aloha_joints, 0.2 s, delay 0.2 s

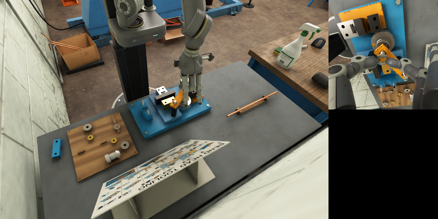R joints -44 28 -43 115 12 55 -13, 534 68 173, 0 0 -100, 96 -26 0, 19, tips 0 -24 158, 30 106 171, 0 18 160, -30 100 173. Torso joints 840. Base. Camera 967 -287 729, -51 29 -81, 47 88 2
[-0.771, 0.493, -0.752, 2.007, 0.208, 0.952, -0.232, 0.13, 0.000, -0.024, 0.158, 0.030, 0.106, 0.171, 0.000, 0.018, 0.160, -0.030, 0.100, 0.173, 0.840, 0.000, 0.000, 0.000]

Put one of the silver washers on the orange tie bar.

[-0.767, 0.500, -0.741, 2.019, 0.230, 0.915, -0.237, 0.03, 0.000, -0.021, 0.157, 0.030, 0.106, 0.172, 0.000, 0.014, 0.157, -0.030, 0.100, 0.173, 0.840, 0.000, 0.000, 0.000]
